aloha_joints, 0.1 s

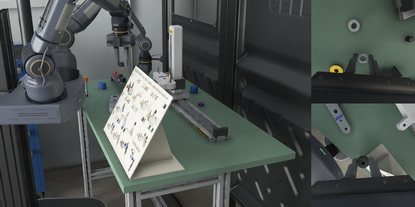R joints -18 31 28 107 -31 64 -7, 354 2 262, 0 0 -100, 94 -34 0, 28. L joints 21 44 -7 98 -25 32 -16, 449 376 41, 0 0 -100, -20 -98 0, 27. Torso joints 580. Base. Camera 471 -1604 664, 1 94 -34, 100 -2 -2
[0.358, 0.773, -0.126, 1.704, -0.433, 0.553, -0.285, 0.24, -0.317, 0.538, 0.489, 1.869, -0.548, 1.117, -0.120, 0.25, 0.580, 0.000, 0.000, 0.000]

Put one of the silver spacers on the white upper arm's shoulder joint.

[0.296, 0.659, -0.118, 1.742, -0.417, 0.648, -0.262, 0.14, -0.316, 0.538, 0.489, 1.869, -0.548, 1.116, -0.120, 0.15, 0.580, 0.000, 0.000, 0.000]
